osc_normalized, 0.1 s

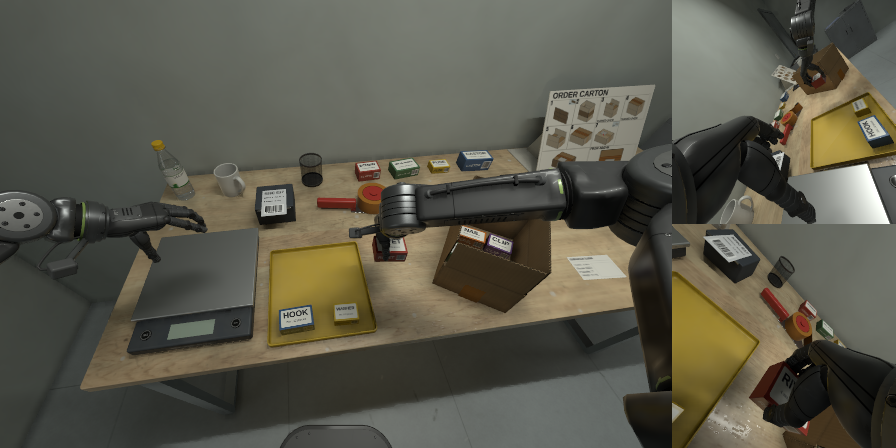R 491 -107 1048, -16 -10 -98, 99 2 -16, 45, tips 11 10 105, 17 67 105, 4 68 105, -10 67 102, -23 66 92. L 439 301 1132, 15 -21 -97, -56 79 -26, 81, tips 13 10 103, 18 -89 104, 3 -90 105, -10 -90 102, -23 -88 86. Base. Head 0 49. Camera 132 1 1536, 66 0 -75, 0 -100 0

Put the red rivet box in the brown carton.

[0.009, -0.104, 0.069, 0.000, 0.018, -0.054, 0.26, 0.000, 0.000, 0.000, 0.000, 0.000, 0.000, 0.000, 0.000, 0.000, 0.000, 0.000, 0.000, 0.000, 0.000, 0.000, 0.000, 0.000, 0.000, 0.000, 0.000, 0.000, -1.00, 0.000, 0.000, 0.000, 0.000, 0.000, 0.000, 0.000, 0.000, 0.000, 0.000, 0.000, 0.000, 0.000, 0.000, 0.000, 0.000, 0.000, 0.000, 0.000, 0.000]
